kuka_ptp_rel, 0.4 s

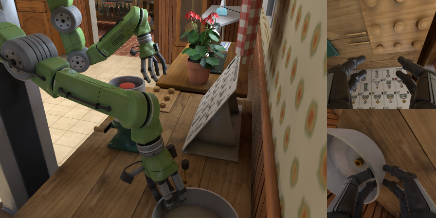R joints 0 48 12 24 160 76 8, 747 -199 62, 31 1 -95, -82 50 -27, 2, tips 18 -8 147, 18 10 147, -18 8 147, -18 -9 147. L joints 28 7 -10 133 70 -148 -53, 438 341 142, 34 0 -94, 0 100 0, 69, tips 19 43 146, 18 -43 146, -18 -43 146, -18 42 146. Torso joints 706. Base. Camera 924 -623 574, -37 79 -48, 90 43 1

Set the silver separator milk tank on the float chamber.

R: PTP_REL {A1 0.03, A2 -0.85, A3 1.29, A4 0.53, A5 -0.41, A6 1.19, A7 -0.43}
R: GRIP(0.0)
R: SET_thumb({thumb_x 0.4, thumb_y 28.5, thumb_z -16.5})
R: SET_index({index_x 0.0, index_y -37.4, index_z -24.4})
R: SET_middle({middle_x 0.0, middle_y -32.2, middle_z -24.1})
R: SET_ring({ring_x 0.0, ring_y 37.9, ring_z -26.1})
L: PTP_REL {A1 0.04, A2 -0.05, A3 0.01, A4 0.06, A5 0.05, A6 -0.03, A7 0.00}
L: GRIP(70.1)
